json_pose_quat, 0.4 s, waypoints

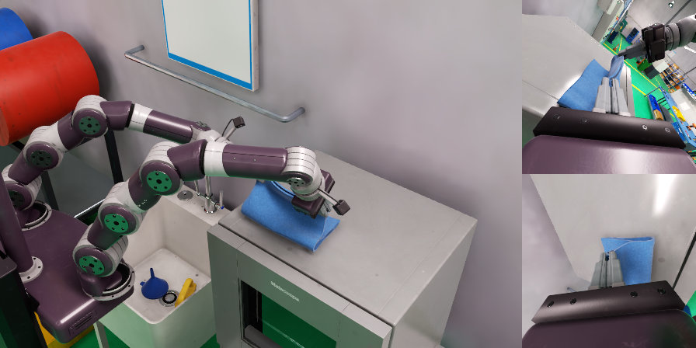R 415 -580 1515, 53 4 -85, -85 -6 -53, 4. L 433 -387 1508, 5 -98 -17, -89 -12 43, 5. Camera -392 -1087 2308, 61 53 -59, 65 -76 -1
{"right": {"position": [0.415, -0.580, 1.515], "rotation": [0.201, -0.703, 0.656, -0.187], "gripper": 0.004}, "left": {"position": [0.433, -0.387, 1.508], "rotation": [0.537, 0.659, -0.387, 0.357], "gripper": 0.005}}

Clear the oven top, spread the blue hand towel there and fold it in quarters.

{"right": {"position": [0.430, -0.577, 1.500], "rotation": [0.192, -0.709, 0.656, -0.175], "gripper": 0.002}, "left": {"position": [0.449, -0.384, 1.492], "rotation": [0.569, 0.689, -0.325, 0.309], "gripper": 0.003}}
